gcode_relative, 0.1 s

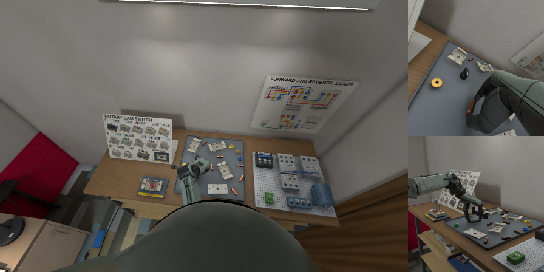R 531 130 17, -2 -3 -100, 94 -34 -1, 24, tips 19 27 149, 20 86 150, 8 54 76, -14 51 68. Base. Camera 103 15 953, 60 13 -79, 21 -98 0

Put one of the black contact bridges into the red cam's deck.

G91 G1 X0.0 Y-0.4 Z-0.6 A3.0 B-1.0 C0.2 S9.1
M100 (middle) 0.0 -0.2 1.1
M100 (ring) 0.0 0.0 1.1
